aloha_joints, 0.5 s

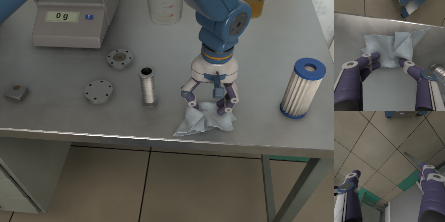R joints 117 0 66 0 -50 -90, 660 -225 91, 0 0 -100, 0 100 0, 126, tips 0 -75 146, 12 74 147, -12 74 147. L joints 116 7 79 -8 -38 -42, 601 283 25, -3 3 -100, -75 66 4, 40, tips 0 30 146, 12 -28 147, -12 -28 146. Torso joints 783. Camera 252 -32 565, 38 52 -77, 78 -63 -4
[2.020, 0.125, 1.372, -0.133, -0.660, -0.732, 0.32, 0.000, 0.030, 0.146, 0.012, -0.028, 0.147, -0.012, -0.028, 0.146, 2.043, 0.000, 1.150, 0.000, -0.877, -1.571, 1.00, 0.000, -0.075, 0.146, 0.012, 0.074, 0.147, -0.012, 0.074, 0.147, 0.783]

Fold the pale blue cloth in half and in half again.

[1.999, 0.123, 1.359, -0.134, -0.650, -0.733, 0.32, 0.000, 0.029, 0.146, 0.012, -0.028, 0.147, -0.012, -0.028, 0.146, 2.040, -0.001, 1.146, 0.000, -0.879, -1.570, 1.00, 0.000, -0.075, 0.146, 0.012, 0.074, 0.147, -0.012, 0.074, 0.147, 0.783]
